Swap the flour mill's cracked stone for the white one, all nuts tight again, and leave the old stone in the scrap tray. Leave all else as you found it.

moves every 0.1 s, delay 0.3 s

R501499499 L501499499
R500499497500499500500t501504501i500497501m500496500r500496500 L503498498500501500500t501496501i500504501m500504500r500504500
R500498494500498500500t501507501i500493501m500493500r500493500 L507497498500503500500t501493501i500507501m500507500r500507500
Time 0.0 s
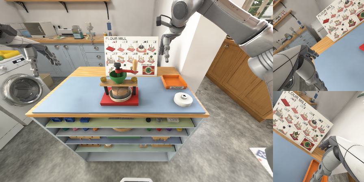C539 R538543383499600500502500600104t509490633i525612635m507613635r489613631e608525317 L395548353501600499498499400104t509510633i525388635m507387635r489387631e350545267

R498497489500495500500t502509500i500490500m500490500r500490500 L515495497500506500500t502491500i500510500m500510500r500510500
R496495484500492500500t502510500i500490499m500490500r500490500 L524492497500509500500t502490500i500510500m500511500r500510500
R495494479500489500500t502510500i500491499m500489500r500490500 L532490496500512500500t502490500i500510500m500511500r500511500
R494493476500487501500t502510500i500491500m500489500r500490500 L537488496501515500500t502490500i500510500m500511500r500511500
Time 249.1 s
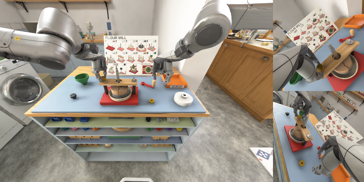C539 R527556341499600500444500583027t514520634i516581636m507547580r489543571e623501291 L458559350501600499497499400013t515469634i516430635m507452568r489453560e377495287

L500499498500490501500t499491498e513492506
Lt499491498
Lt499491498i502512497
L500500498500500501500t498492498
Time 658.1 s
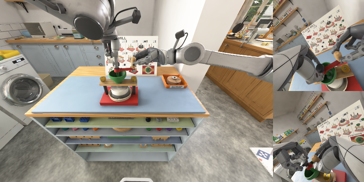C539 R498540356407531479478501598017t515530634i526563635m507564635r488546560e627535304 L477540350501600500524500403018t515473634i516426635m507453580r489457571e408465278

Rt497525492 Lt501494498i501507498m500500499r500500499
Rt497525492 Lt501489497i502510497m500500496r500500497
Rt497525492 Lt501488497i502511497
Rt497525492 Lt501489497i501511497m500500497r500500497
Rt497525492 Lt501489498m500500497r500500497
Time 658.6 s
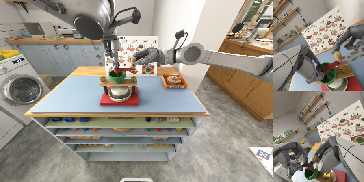C539 R498540356407531479478501598017t515530634i526563635m507564635r488546560e627535304 L477540350501600500524500403015t515471634i517429635m507453578r489457570e408465278

Rt497525492 Lt501489498m500500497r500500497
Rt497525492 Lt500489498m500500497r500500497
Rt497525492 Lt501489497m500500497r500499497
Rt497525492 L500499499500504500500t501489497m500500497r500499497
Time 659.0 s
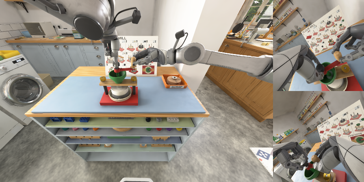C539 R498540356407531479478501598017t515530634i526563635m507563635r488546560e627535304 L477540350501600500524500403014t515471634i516429635m507453574r489457566e408465278

Rt497525492 L500500499500510500500t501489497m500500497e492504501
Rt497525492 L499500499500523500500t501489497m500499497r500499498
Rt497525492 L499499498500536500500t501489498
Rt497525492 L498500498500544499500t501489498r500499499e458527504
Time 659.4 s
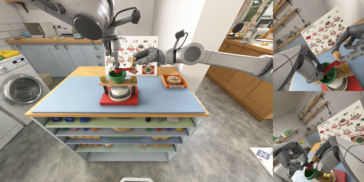C539 R498540356407531479478501598017t515530634i526563635m507563635r488546560e627535304 L477540350501600500518500402014t515471634i516429635m507453570r489456562e407466278

Rt497525492 L498500499500546499500t501489498r499498499
Rt497525492 L499500499500547499500t501489497
Rt497525492 L499500499499547499500t500489497
Rt497525492 L499500499499546499500t500489497
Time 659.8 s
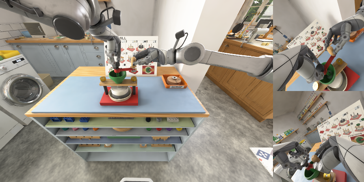C539 R498540356407531479478501598017t515530634i526563636m507563635r488546560e627535304 L477540350500600500463500407015t515471634i516429635m507452568r489454561e392475279

Rt497525492 L499500499500546499500t500490497
Rt497525492 L499500499500547499500t500490498e497528530
Rt497525492 L499499499499547500500t500490498
Rt497525492 L500499499499547500500t500490498
